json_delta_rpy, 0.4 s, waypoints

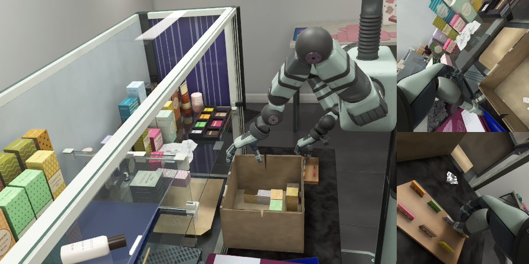R 255 -296 61, 0 0 -100, 100 0 0, 17, tips 13 24 104, 18 54 105, 3 54 105, -10 55 102. L 436 224 368, 1 1 -100, -100 -1 -1, 81, tips 13 10 103, 18 -89 104, 3 -89 105, -11 -90 102. Base. Camera 221 1354 1093, 27 -84 -46, -96 -25 -11

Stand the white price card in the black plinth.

{"right": {"position": {"x": 0.6, "y": 4.0, "z": -30.4}, "rotation": {"roll": -0.5, "pitch": 0.5, "yaw": 0.0}, "grip": 0.22, "thumb": {"thumb_x": -0.2, "thumb_y": -0.4, "thumb_z": -0.2}, "index": {"index_x": 0.0, "index_y": 0.7, "index_z": 0.2}, "middle": {"middle_x": 0.0, "middle_y": 0.2, "middle_z": 0.1}, "ring": {"ring_x": 0.0, "ring_y": 0.6, "ring_z": 0.0}}, "left": {"position": {"x": 0.2, "y": -0.1, "z": 0.0}, "rotation": {"roll": -0.1, "pitch": 0.0, "yaw": 0.0}}, "base": {"forward": 0.2, "left": -0.2, "turn_left": 0.0}}
